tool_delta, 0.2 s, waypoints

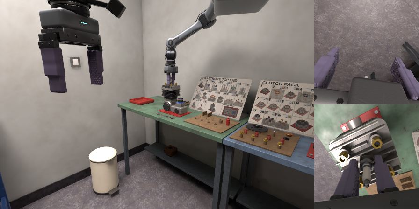R 106 169 1312, 0 100 0, 87 0 49, 29. L -156 41 341, 0 100 0, 32 0 95, 94. Base. Camera 403, 0 25 97, 100 1 0

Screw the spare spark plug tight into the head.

R500500500500500444500 L500500500
